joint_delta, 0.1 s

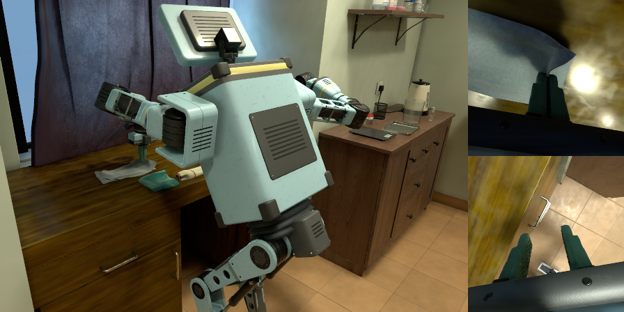R joints 141 125 -92 121 77 -98 43, 242 -632 933, 17 -20 -97, -76 -65 0, 40. L joints 127 8 -119 71 105 -69 59, 581 60 802, 0 6 -100, 1 -100 -6, 2. Torso joints 366. Base. Camera -730 878 1399, 64 -68 -36, -72 -69 4

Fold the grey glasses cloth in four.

R500500499500499500500500 L509514507509506491492502
